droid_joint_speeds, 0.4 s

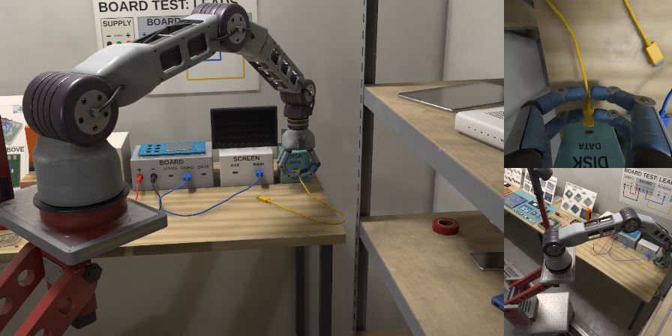R joints -6 71 58 0 51 -131, 947 78 841, 0 0 -100, -74 67 0, 5, tips 19 -11 131, 18 11 131, -18 14 132, -18 -14 132. Torso joints 518. Base. Camera -303 -957 1437, 68 66 -33, 69 -72 -3

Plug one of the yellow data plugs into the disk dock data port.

[-0.02, 0.05, -0.10, 0.00, 0.06, 0.02, 0.96, 0.000, 0.000, 0.000, 0.000, 0.000, 0.000, 0.000, -0.003, -0.001, 0.000, 0.005, -0.003, 0.000, 0.000, 0.000, 0.000]
